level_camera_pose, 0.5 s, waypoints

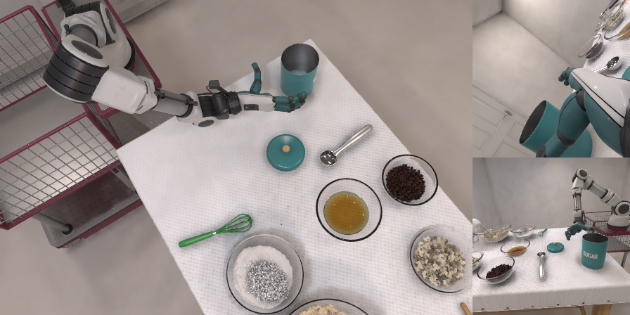R 52 983 623, 62 3 78, 78 -1 -62, 96, tips 15 -36 106, 21 130 107, 4 131 108, -12 131 104. Camera 1975, -7 93 37, 100 7 0
R513746406562503578578499438096t500500500i500500500m500500500r500500500

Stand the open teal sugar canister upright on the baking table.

R510739401562503578578499438096t500500499i500500499
